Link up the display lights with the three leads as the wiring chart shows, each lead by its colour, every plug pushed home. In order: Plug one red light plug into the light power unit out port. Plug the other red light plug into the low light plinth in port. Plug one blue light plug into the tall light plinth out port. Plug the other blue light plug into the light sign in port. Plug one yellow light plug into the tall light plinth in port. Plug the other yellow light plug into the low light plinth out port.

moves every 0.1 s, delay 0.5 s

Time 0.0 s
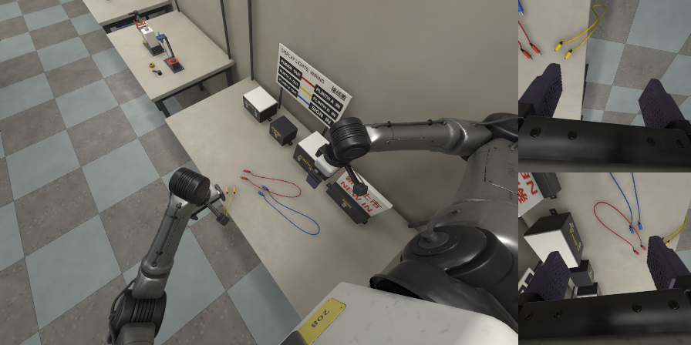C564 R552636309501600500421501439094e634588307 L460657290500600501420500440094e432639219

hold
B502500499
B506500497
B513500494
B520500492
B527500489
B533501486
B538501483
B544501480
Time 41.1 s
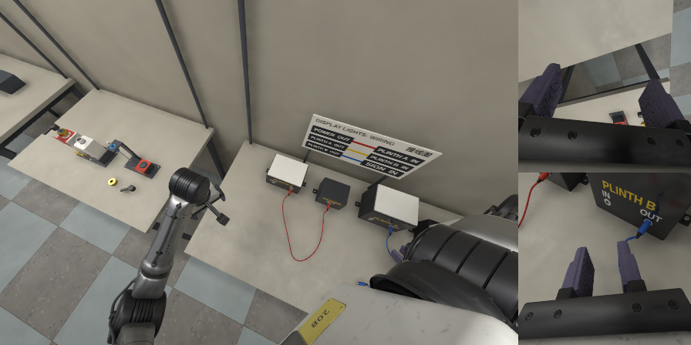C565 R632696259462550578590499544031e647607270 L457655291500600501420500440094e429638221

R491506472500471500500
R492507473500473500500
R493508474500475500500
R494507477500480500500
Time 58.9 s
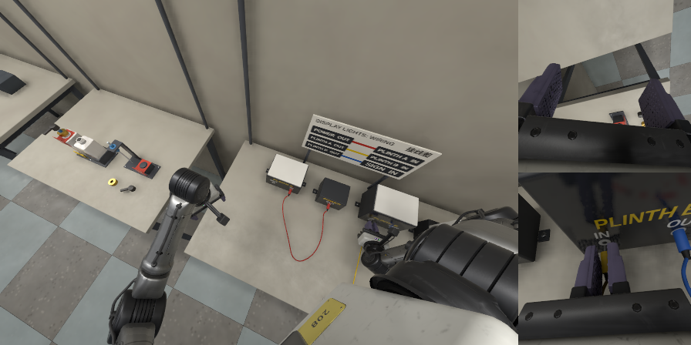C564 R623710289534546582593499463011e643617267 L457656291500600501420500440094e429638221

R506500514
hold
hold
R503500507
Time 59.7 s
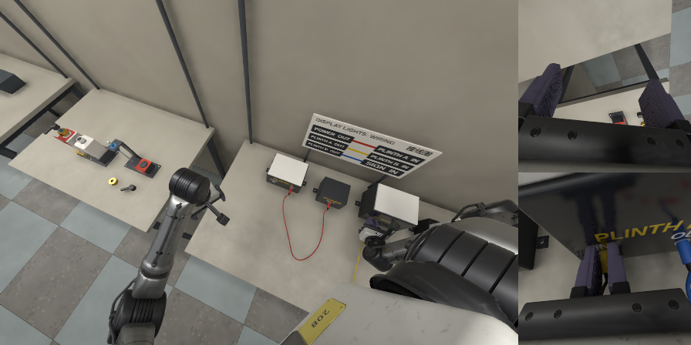C565 R624710291533548581593499463011e643615270 L457656291500600501420500440094e429638221

hold
hold
hold
hold
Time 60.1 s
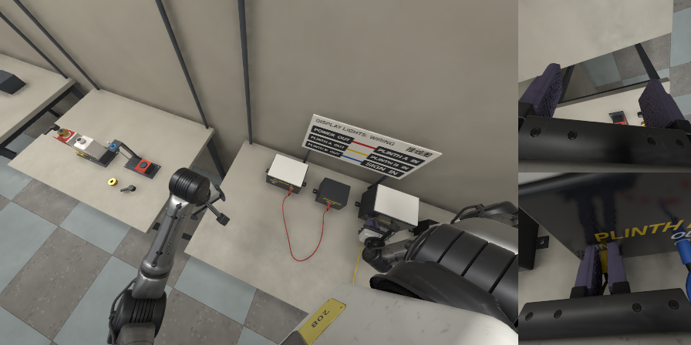C565 R624710291534546582593499462011e643616269 L457656291500600501420500440094e429638221

R499500497500500500520
R500500498
R500500500
hold
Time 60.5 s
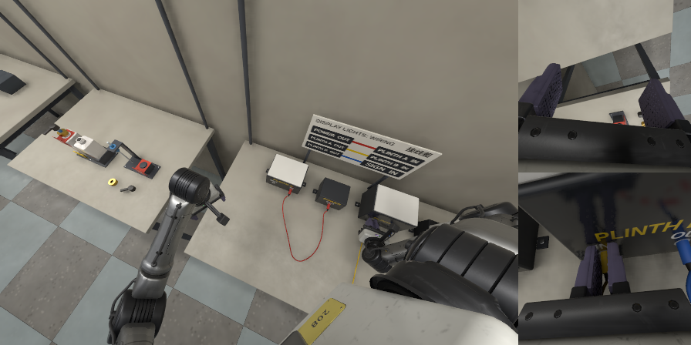C564 R624710291534546582593499462011e643616269 L457655292500600501420500440094e429638221

R501499501
R501498501
R500495499
R498490495500499500500
R495484490500498500500
R490479481500495500500
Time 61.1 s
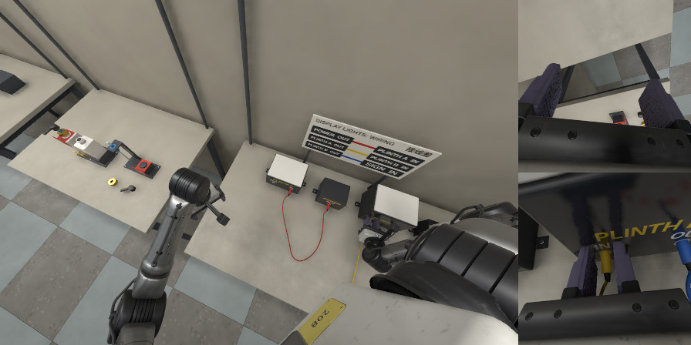C565 R624710291534546582593499463031e643616269 L457656291500600501420500440094e429638221

R485476472500492500500
R480477461499491500500
R474480452500491500500
R471485448500491500500
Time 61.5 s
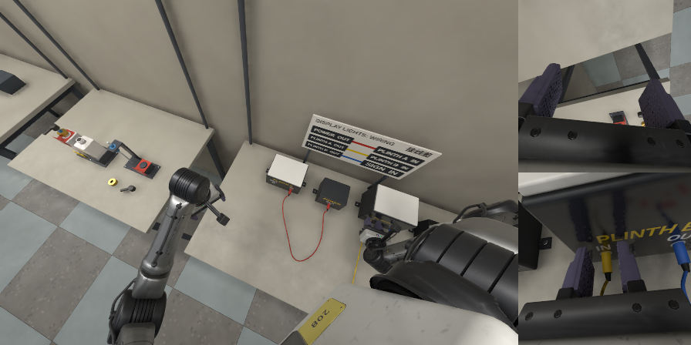C564 R622705288532547582593499464031e644613270 L457656291500600501420500440094e429638221

R470490446500491500500
R470494447500491501500
R470497447500491501500
R471499447499491500500
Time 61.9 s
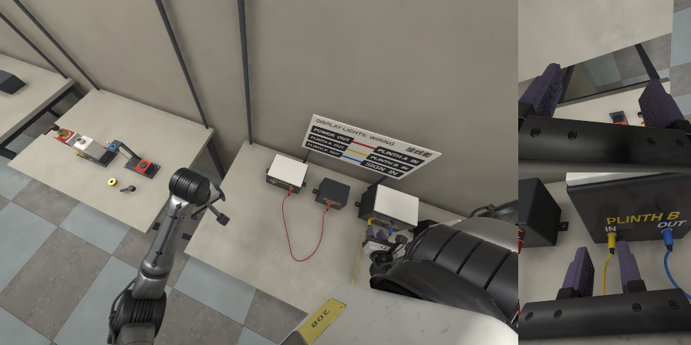C564 R613696272521547585597499476031e646611266 L457656291500600501420500440094e429638221

R471501446499491500500e491515456
R472502446500491500500
R472504446500491500500
R471506447499491500500
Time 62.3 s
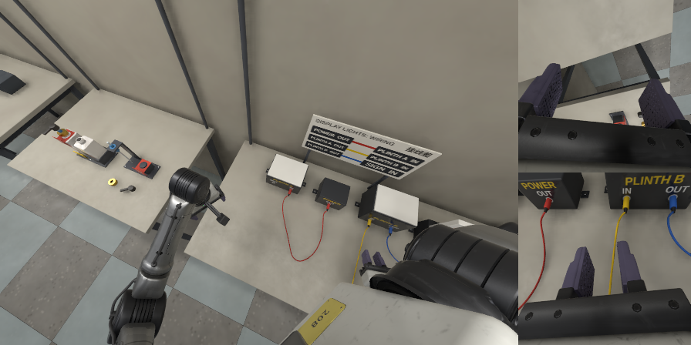C564 R603693253512548587599500487031e644618252 L457656291500600501420500440094e429638221

R471508448499491500500
R471510448499491500500
R473511449499491500500
R475512455499491500500
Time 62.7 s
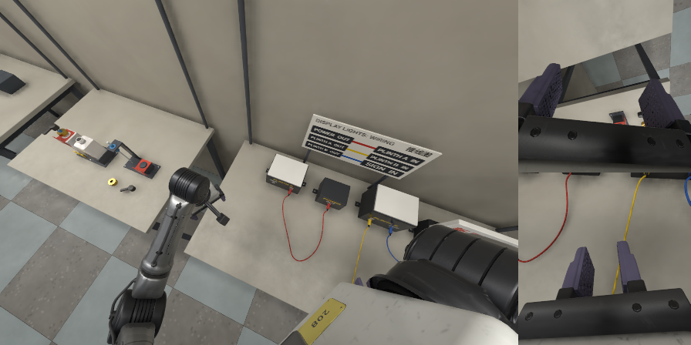C565 R590694227499548588600499501031e639625235 L457655291500600501420500440094e429638221

R479512463499491500500
R485510473499491500500
R490507482499492500500
R495505491499494500500
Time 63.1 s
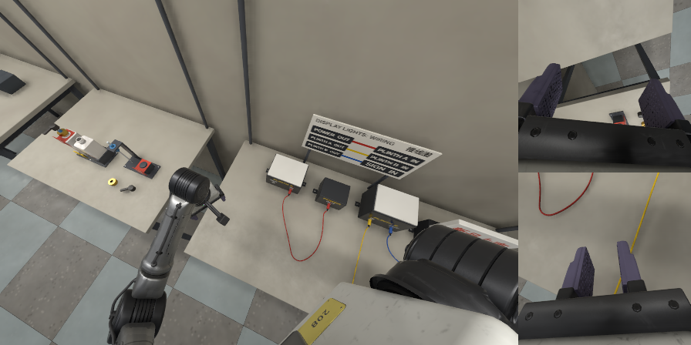C565 R578698206488549586599499514031e630631219 L457655291500600501420500440094e429638221

R497503496
hold
hold
hold
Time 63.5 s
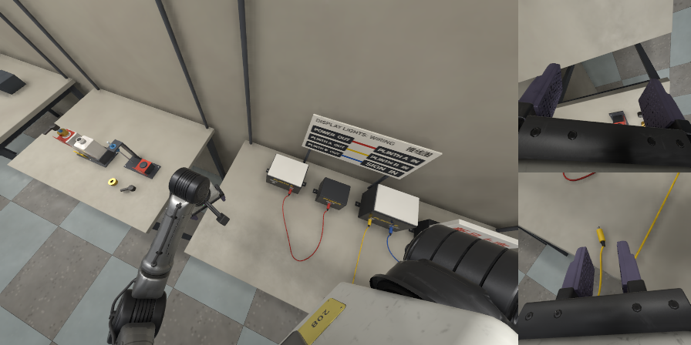C565 R572702196478550584597499526031e623634212 L457655291500600501420500440094e429638221

R498501510500498500500
R495503520500497500500e504505519
R493506528500497500500
R492509529500497501500
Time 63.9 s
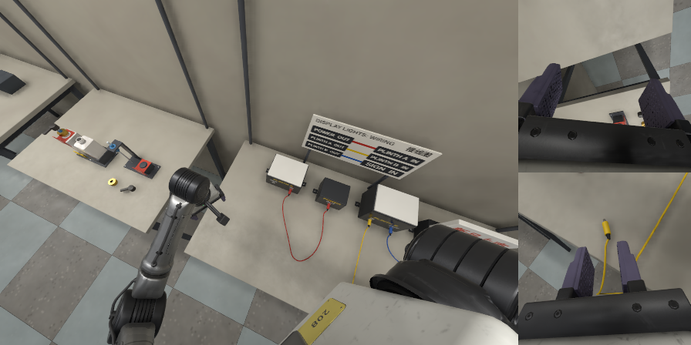C564 R572703195477550583596499527031e622635211 L457655291500600501420500440094e429638221

R492513527500497501500
R493518525500497500500
R494521520500497500500
R496523514500497500500
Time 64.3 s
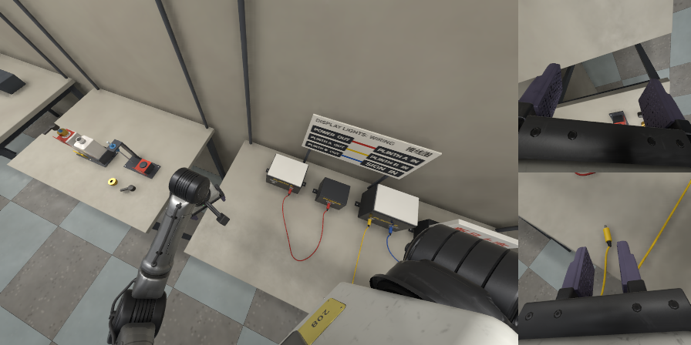C565 R569704204474550582595500531031e623636217 L457655292500600501420500440094e429638221

R498519507500497500500
R499514503500497500500
R499508500
R500504500500499500500
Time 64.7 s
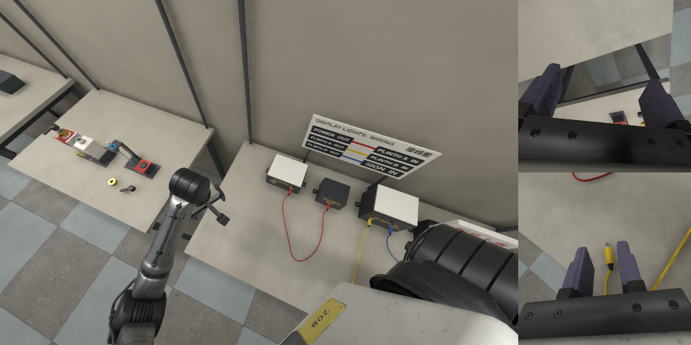C564 R567712213470550581594500535031e623639224 L457656291500600501420500440094e429638221

hold
hold
R500501500500500500469
hold
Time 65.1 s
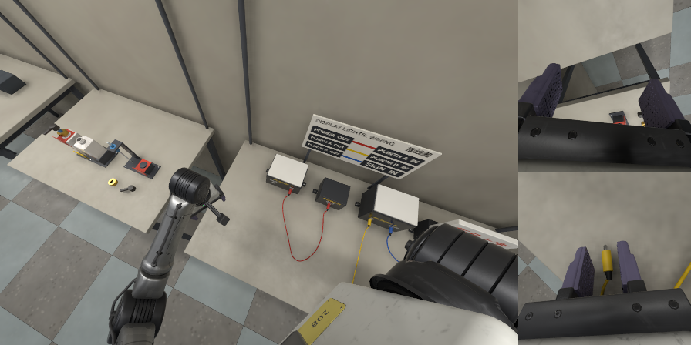C564 R566717214467550580593500538031e620642225 L457656291500600501420500440094e429638221

hold
hold
hold
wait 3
R499498502
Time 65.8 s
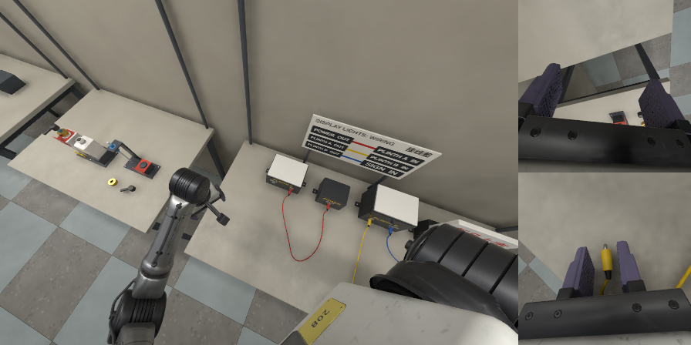C564 R566717214467549580592500538017e620642225 L457656291500600501420500440094e429638221

R499493503
R496486508500503500500
R492480514500506500500
R484477527500509500500
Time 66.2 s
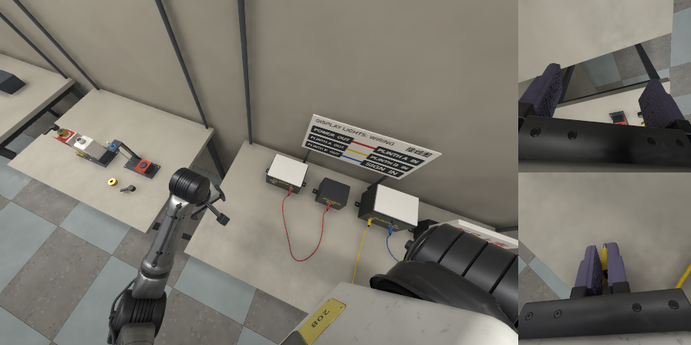C565 R566717214467549580592500538011e620642225 L457656291500600501420500440094e429638221

R476477542500510500500
R469480553500510500500e498506520
R466484557501509500500e492511521
R465488557501509500500e487513519
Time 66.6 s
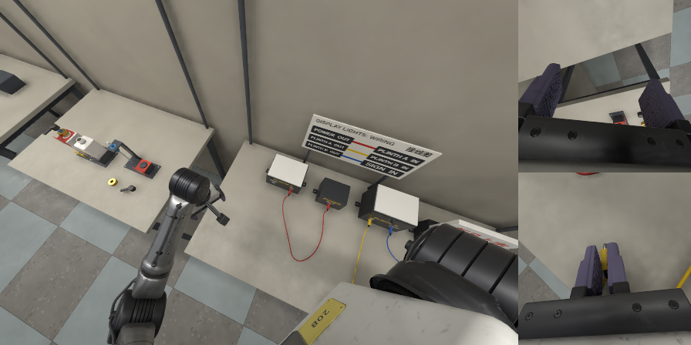C564 R564712217470550581594500534011e623640227 L457656291500600501420500440094e429638221

R466491557500510501500e483514517
R466494557500510501500e479516517
R467496557500509500500
R467497557500509500500
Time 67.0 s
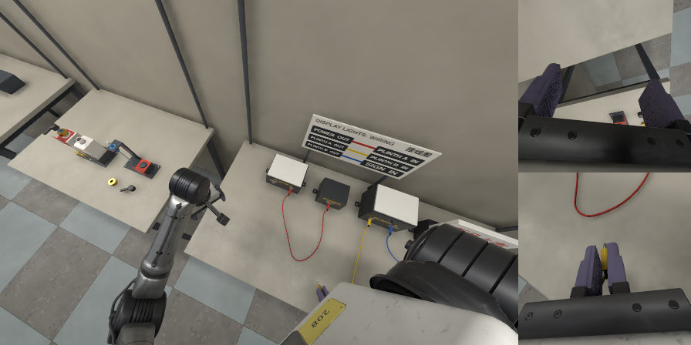C565 R555704234481550584597500523011e622642234 L457656291500600501420500440094e429638221

R468499557500510500500
R469502558500510500500
R470503559500509500500
R472504560500509500500
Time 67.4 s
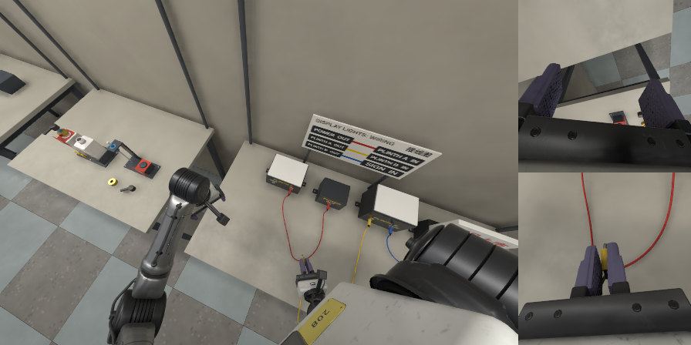C565 R539701260494550586600500507011e614648241 L457656291500600501420500440094e429638221

R473505560500510500500e461512527
R474507560500510500500
R476509561500509500500
R482511556500509501500
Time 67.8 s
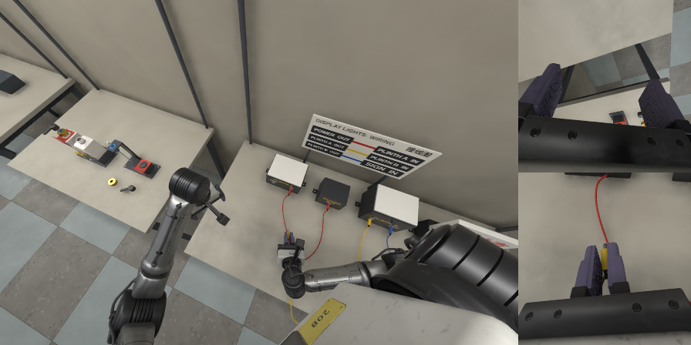C565 R528701281505550586600500495011e601655248 L457655291500600501420500440094e429638221

R489511547500509501500
R496510534500509500500
R501509522500509500500
R503507512500508500500
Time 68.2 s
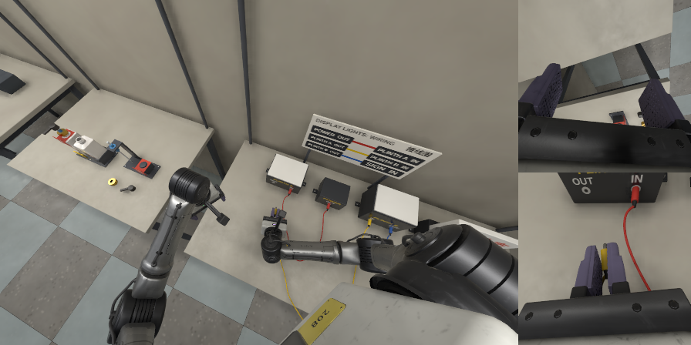C565 R515704309518550585598500479011e584659259 L457655291500600501420500440094e429638221

R502504506500505500500
R501501503
R501500501
hold
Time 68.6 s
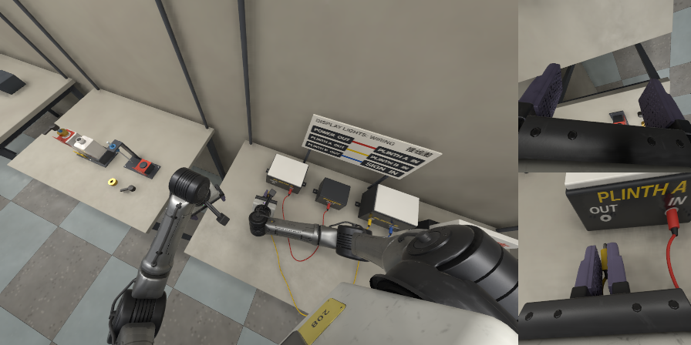C564 R512708324528549582595500468011e572660265 L457655291500600501420500440094e429638221

hold
hold
R504500507
R509500513499501500500
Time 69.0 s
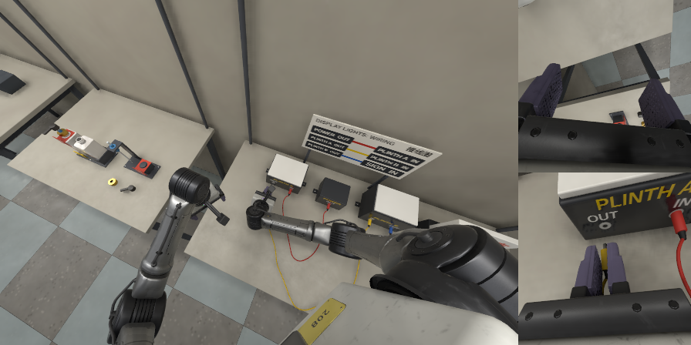C564 R513709327533550581593500462011e570660266 L457655291500600501420500440094e429638221

R509500515
R505500511
R503500508
R504500509
R505499510
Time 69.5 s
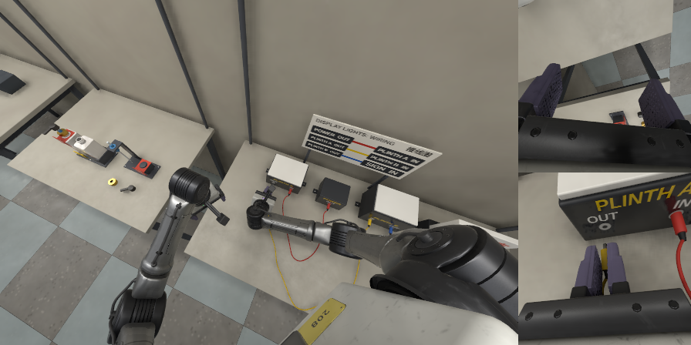C565 R514710328533550580593500462011e571659267 L457655291500600501420500440094e429638221

R506499512
R506499513
R506499514
R505499511
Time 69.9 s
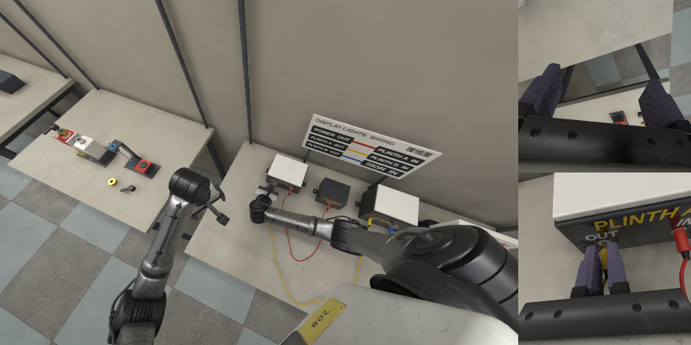C564 R516710333533550580592500462011e572659269 L457655291500600501420500440094e429638221

R505499510
R503499506
R501499502
R500499499
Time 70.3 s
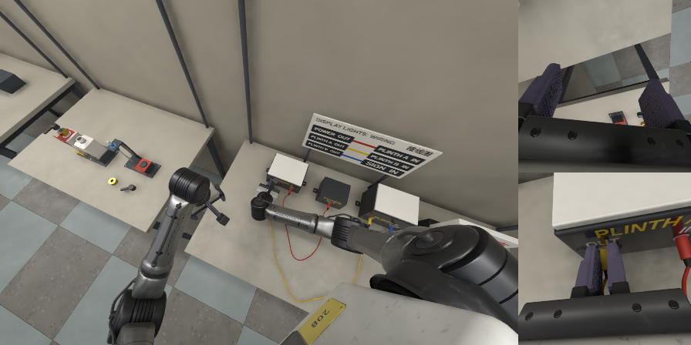C565 R517710335533552579592500462010e573658270 L457655291500600501420500440094e429638221

R499499496
hold
hold
hold
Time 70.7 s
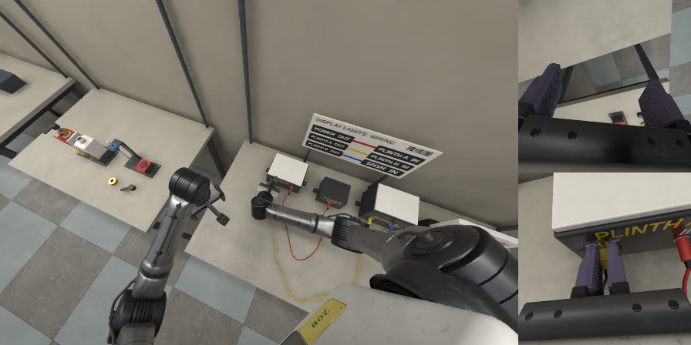C565 R517710335533551579592500462010e573658270 L457655291500600501420500440094e429638221

R499500497500500500521
R499500498
R500500499
hold
